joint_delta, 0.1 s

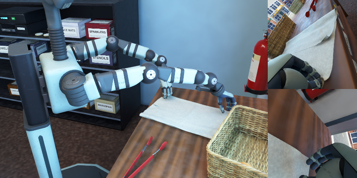R joints 102 8 -18 31 -11 -30 -7, 744 -354 28, 2 -28 -96, 100 7 0, 23, tips 13 21 104, 18 57 105, 3 57 105, -11 57 102. L joints 103 -2 45 51 5 -54 -92, 567 -74 12, 0 -6 -100, 19 98 -6, 0, tips 13 -35 103, 18 -47 105, 3 -47 104, -11 -43 102. Torso joints 604. Camera -61 -1083 673, 36 81 -46, 91 -42 -4

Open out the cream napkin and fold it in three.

R499474454518498536455506t500496500i500504500m500504500r500504500 L500500500501500501500500t501493498i500505498m500502499r500500500
